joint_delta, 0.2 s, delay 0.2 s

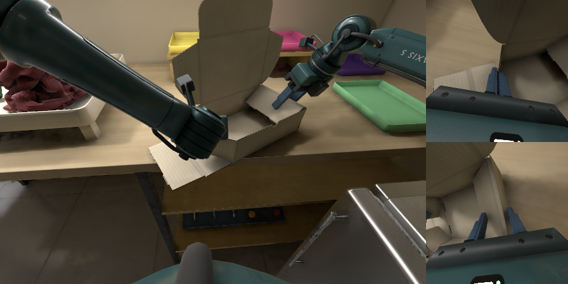R joints 98 52 -89 86 -76 72 -172, 567 -237 63, 27 36 -89, 46 -86 -22, 44. L joints 127 4 -125 116 -125 69 -54, 493 2 50, 82 1 -57, 1 -100 0, 2. Torso joints 253. Base. Head -4 42. Camera 112 -6 338, 74 -5 -67, -7 -100 0

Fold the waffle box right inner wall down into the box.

R497496494502484498498499 L498497498498494500503498
